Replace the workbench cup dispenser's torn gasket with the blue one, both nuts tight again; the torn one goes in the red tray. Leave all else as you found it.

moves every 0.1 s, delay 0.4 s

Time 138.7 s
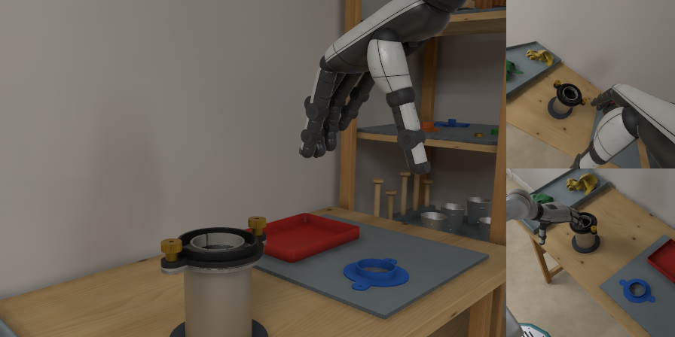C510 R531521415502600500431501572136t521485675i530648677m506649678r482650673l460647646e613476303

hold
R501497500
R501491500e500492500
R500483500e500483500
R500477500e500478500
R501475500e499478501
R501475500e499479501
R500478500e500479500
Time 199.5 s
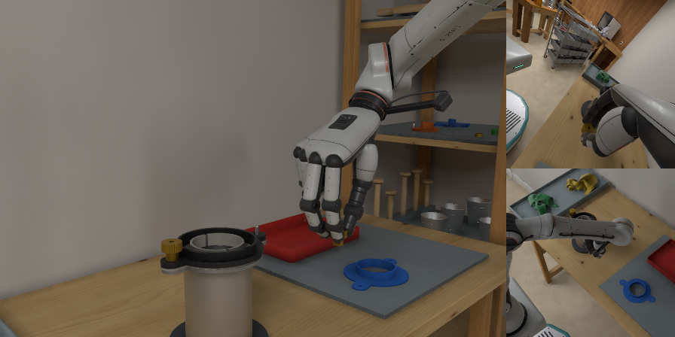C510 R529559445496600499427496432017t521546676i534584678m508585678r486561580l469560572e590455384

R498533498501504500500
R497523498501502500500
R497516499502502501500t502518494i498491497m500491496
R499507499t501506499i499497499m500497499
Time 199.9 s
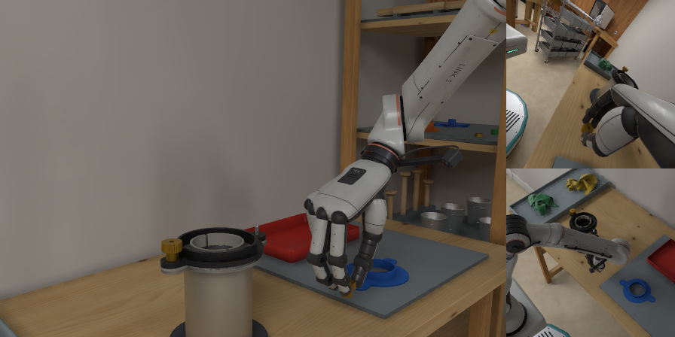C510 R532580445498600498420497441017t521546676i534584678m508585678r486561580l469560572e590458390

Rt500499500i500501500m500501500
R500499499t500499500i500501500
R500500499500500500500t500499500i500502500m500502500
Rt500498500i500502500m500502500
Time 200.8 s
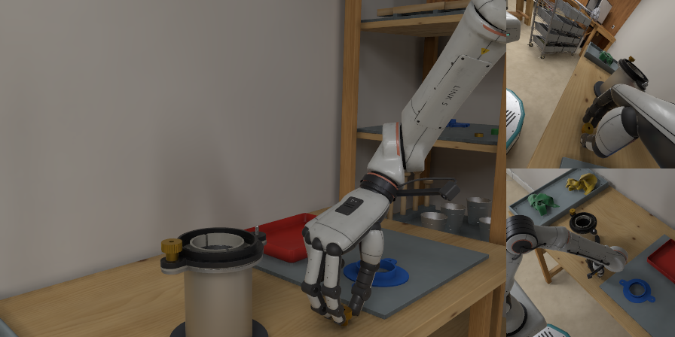C510 R531590445497600500417497444023t521543677i534587678m508587678r486561580l469560572e588460394

R501490499500503500500r500499507l501499506
R501479499500508500500r500500503
R501469500500517500500r500500502
R501463500500526500500l500500501
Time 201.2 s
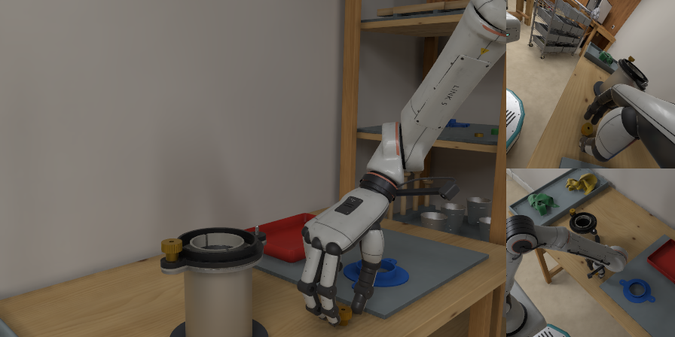C510 R531590445497600500417497444040t521535677i534596678m509597678r486558587l469557578e588460394

R500457500500532500500
R498455499500535500500
R496458497501534500500
R495465494501531500500
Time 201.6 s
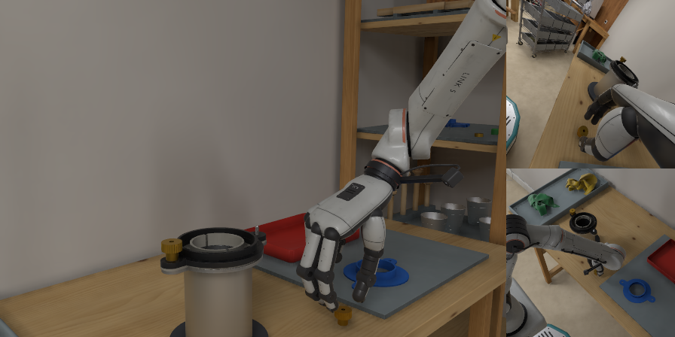C510 R531583446497600500411498455039t522536677i533597678m509596678r486557593l470555584e591456387

R494470494501528500500
R492475495501525500500
R492480495501522500500
R492483495501520500500
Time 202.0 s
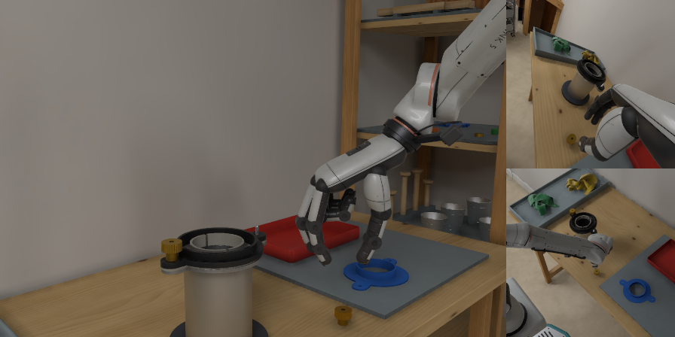C510 R531565448498600501400498504039t522536677i533597678m509596678r486557594l470555584e598449364

R491485495500518500500
R490486495500517500500
R491488495501515500500
R492490495501514500500
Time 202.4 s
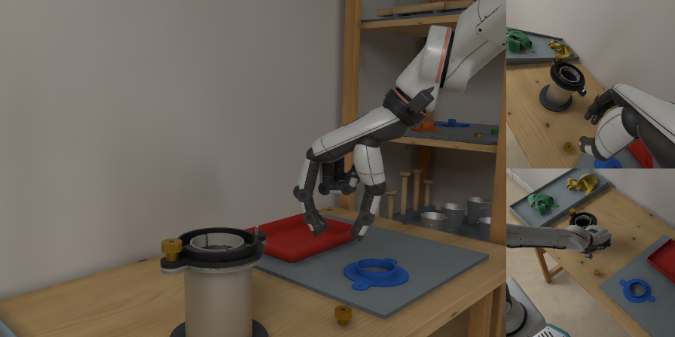C510 R529554448498600502409498542039t522536677i533597678m509596678r486557594l470555584e605449346

R491491495500514500500
R490492495500515500500
R489492495500516500500
R489493495500515500500
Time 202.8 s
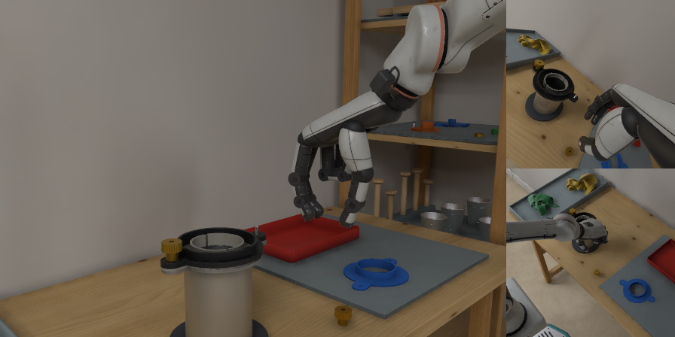C510 R526548446499600502423498564039t522536677i533597678m509596678r486557594l470555584e610449340

R487492494500517500500
R484492493500519499500
R480492491500522499500
R477493490500525500500
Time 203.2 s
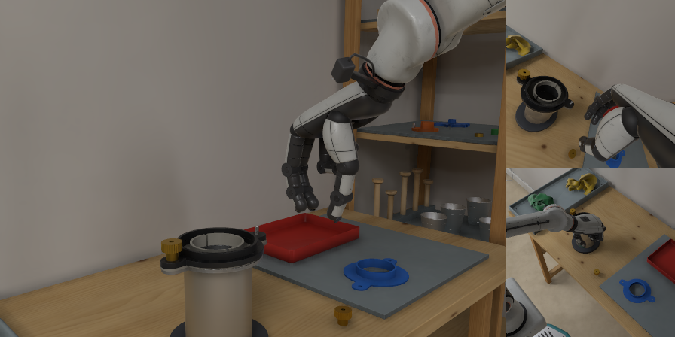C510 R523544444499600503439498579039t522536677i533597678m509596678r486557594l470555584e613450340

R470495486500530500500
R463497482499534499500
R458500480499536499500
R458502480499536499500
